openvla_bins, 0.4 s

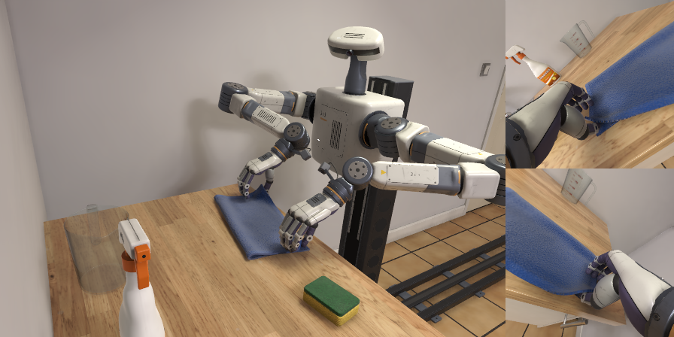R 5 80 1122, -22 93 30, -90 -7 -43, 36, tips 15 21 124, 21 73 125, 4 73 125, -12 73 121, -27 75 109. L 104 180 887, -23 93 30, 90 8 44, 36, tips 15 -22 125, 21 -72 125, 4 -72 125, -13 -72 121, -27 -75 110. Camera 521, 4 -93 -38

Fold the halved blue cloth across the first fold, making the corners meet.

164 123 142 140 139 103 82 128 131 128 128 125 128 128 125 128 128 125 128 128 125 128 164 123 141 141 139 102 77 128 125 128 128 130 128 128 132 128 128 131 128 128 131 128
